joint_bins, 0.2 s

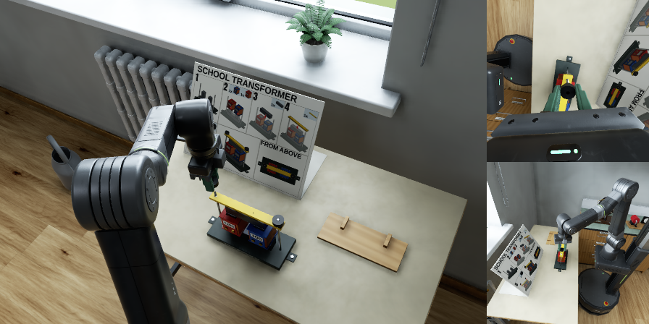R joints -37 27 84 0 69 -74, 472 230 209, 0 -1 -100, 93 36 0, 28. Torso joints 405. Base. Camera 11 -308 1110, 47 43 -77, 58 -81 -10

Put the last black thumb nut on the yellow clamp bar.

128 131 133 128 120 128 2 128 128 128 128
